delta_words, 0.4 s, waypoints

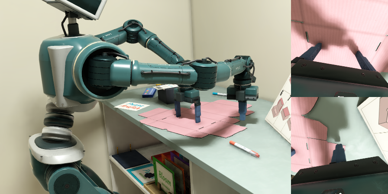R 337 498 1500, -1 100 1, 91 1 -42, 0. L 137 523 1632, 0 100 0, 60 0 -80, 110. Base. Camera 1338, -2 25 97, 100 8 0

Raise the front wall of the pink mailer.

R right 1 down 23 away 20 cw 5 open 1 L left 2 down 5 near 1 tipaway 0 open 1 B500500500
